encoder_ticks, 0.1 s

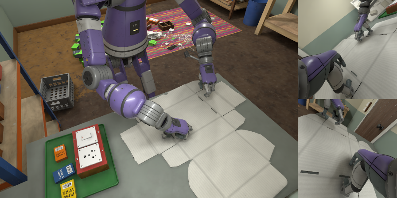R joints 49 19 -25 73 57 -72 -52, 529 -108 -1, 1 0 -100, 41 91 0, 30, tips 16 16 107, 16 78 107, 6 44 74, -10 40 66. L joints 26 44 -35 119 24 -54 24, 429 133 31, 15 -7 -99, -89 43 -16, 29, tips 16 -16 107, 16 -77 108, 6 -44 74, -10 -41 66. Torso joints 500. Base. Camera 820 -409 677, -58 35 -74, 54 84 -3
2603,2261,1764,2879,2693,1225,1460,30,16,16,107,16,78,107,6,44,74,-10,40,66,2342,2544,1648,3407,2320,1433,2319,29,16,-16,107,16,-77,108,6,-44,74,-10,-41,66,500,0,0,2048

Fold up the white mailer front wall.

2595,2259,1762,2865,2691,1234,1452,32,19,14,107,16,79,109,6,43,74,-10,40,66,2262,2647,1696,3437,2362,1514,2322,29,16,-17,106,16,-77,108,6,-44,75,-10,-41,66,499,0,0,2048
